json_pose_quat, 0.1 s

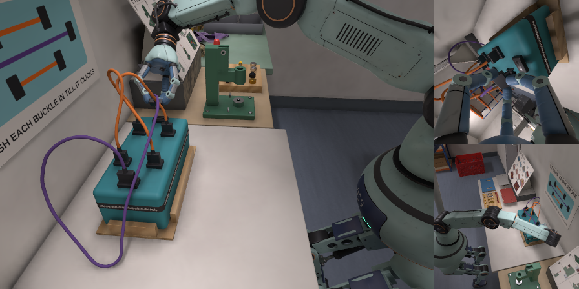R 574 -137 175, 2 77 -64, -87 -30 -38, 22, tips 0 -26 146, 7 4 139, -20 13 146. Base. Camera 374 465 499, 6 -79 -61, -100 -7 0
{"arm": {"position": [0.574, -0.137, 0.175], "rotation": [0.371, -0.778, 0.462, 0.210], "gripper": 0.022, "thumb": [0.000, -0.026, 0.146], "index": [0.007, 0.004, 0.139], "middle": [-0.020, 0.013, 0.146]}, "base": [0.000, 0.000, 0.000]}

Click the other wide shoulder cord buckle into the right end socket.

{"arm": {"position": [0.573, -0.133, 0.165], "rotation": [0.389, -0.759, 0.469, 0.229], "gripper": 0.007, "thumb": [0.001, -0.012, 0.141], "index": [0.006, 0.003, 0.138], "middle": [-0.010, -0.004, 0.138]}}
